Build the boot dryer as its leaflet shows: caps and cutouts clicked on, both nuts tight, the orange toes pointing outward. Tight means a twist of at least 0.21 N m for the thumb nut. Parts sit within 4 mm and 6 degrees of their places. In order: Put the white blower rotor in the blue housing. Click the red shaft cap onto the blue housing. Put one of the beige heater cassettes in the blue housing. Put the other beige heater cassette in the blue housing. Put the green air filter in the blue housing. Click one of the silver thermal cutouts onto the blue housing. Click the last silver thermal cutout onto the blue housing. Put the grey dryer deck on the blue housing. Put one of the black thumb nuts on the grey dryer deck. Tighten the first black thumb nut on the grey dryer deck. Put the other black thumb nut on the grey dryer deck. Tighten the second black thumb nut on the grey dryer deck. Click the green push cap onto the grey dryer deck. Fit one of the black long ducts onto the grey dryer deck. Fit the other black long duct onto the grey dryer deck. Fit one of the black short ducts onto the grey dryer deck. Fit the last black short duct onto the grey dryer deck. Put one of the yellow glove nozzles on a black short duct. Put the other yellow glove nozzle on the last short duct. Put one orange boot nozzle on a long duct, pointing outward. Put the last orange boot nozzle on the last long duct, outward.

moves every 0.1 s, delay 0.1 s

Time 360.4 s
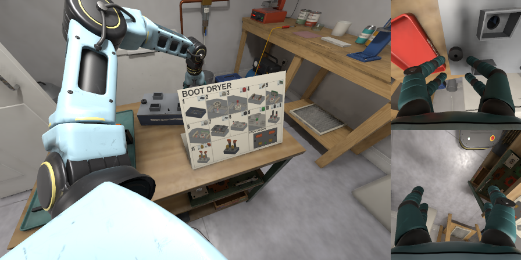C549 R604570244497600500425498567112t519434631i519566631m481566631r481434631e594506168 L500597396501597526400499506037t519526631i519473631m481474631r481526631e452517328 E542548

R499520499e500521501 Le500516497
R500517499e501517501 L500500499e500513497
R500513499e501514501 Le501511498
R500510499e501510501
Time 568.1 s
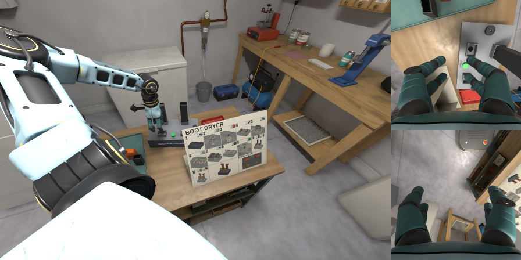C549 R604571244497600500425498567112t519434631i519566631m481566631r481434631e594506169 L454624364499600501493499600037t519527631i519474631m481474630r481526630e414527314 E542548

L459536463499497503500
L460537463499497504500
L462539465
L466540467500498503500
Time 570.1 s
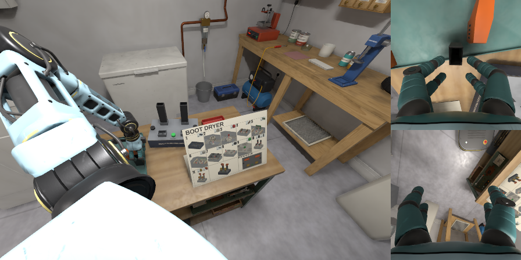C549 R604571244497600500425498567112t519434631i519566631m481566631r481434631e594507169 L432652343493600500488500599038t519527631i519473631m481473631r481528631e414529316 E542548

L501517499
L500512499
L500507498500500500500
hold
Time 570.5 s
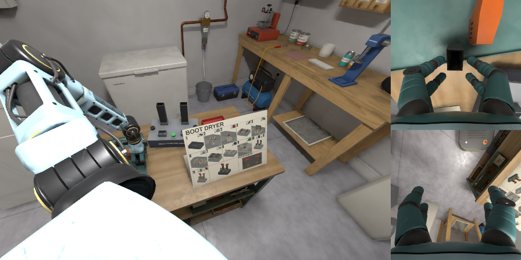C549 R604571244497600500425498567112t519434631i519566631m481566631r481434631e595506169 L432657343493600499488500599038t519527631i519473631m481473631r481528631e413535317 E542548

hold
hold
Lt500499500m500501500r500499500
L500500498t500497500i500505499m500506499r500494499
Lt500496500i500504500m500505500r500495500
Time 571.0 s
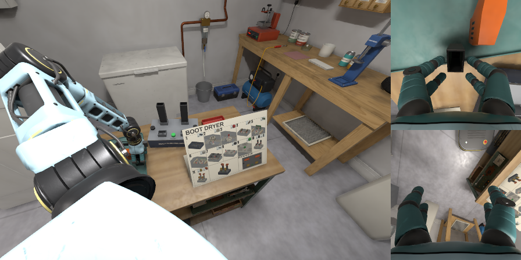C549 R604571244497600500425498567112t519434631i519566631m481566631r481434631e594506169 L432658343493600499488500599038t519527631i519473631m481473631r481527631e413535317 E542548

Lt500496500i500506500m500505500r500495500
L500500499t500496500m500504500r500496500
Lt500496500i500504500m500504500r500496500
Lt500496500i500504500m500504500r500495500
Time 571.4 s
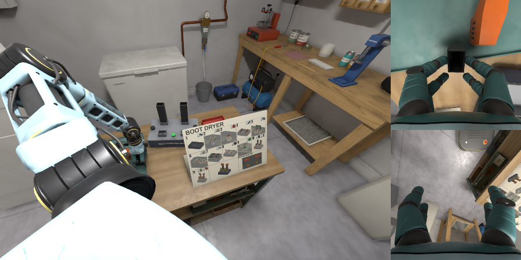C549 R604571244497600500425498567112t519434631i519566631m481566631r481434631e594506169 L432659343493600499488500599027t519522631i519478631m481479631r481522631e413536317 E542548

Lt500499500i500501500m500501500r500499500
Lt500496499i500507498m500506498r500494498
Lt500493497i500513496m500511496r500490496
Lt500491497i500514495m500513495r500488495
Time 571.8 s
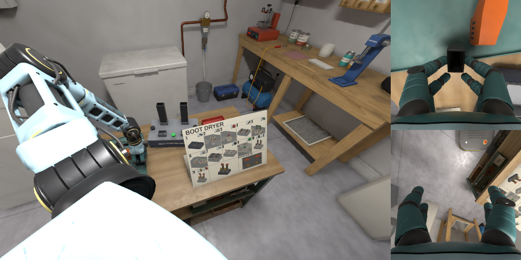C549 R604571244497600500425498567112t519434631i519566631m481566631r481434631e594506169 L432659343493600499488500599025t519520631i519480631m481483630r481517630e413536317 E542548

Lt500490497i500515495m500511496r500489496
Lm500506498
Lr500497499
Lr500498500
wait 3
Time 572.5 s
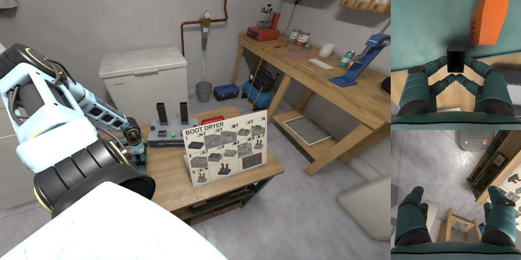C549 R604571244497600500425498567112t519434631i519566631m481566631r481434631e594506169 L432659343493600499488500599023t519519630i519480631m481493627r481507627e413536317 E542548

hold
L500497499
L499493499
L499486499
L499477498
L500465498
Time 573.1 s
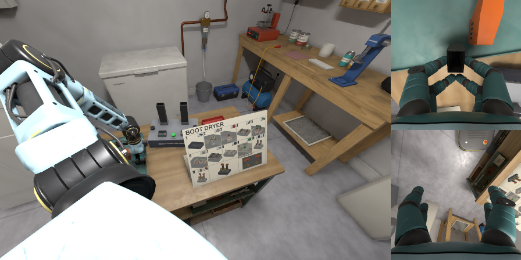C549 R604571244497600500425498567112t519434631i519566631m481566631r481434631e594506169 L432656343493600499488500599023t519519630i519480631m481493627r481507627e414534317 E542548

L502455499
L512453502500501500500
L522456506
L534462511500502499500
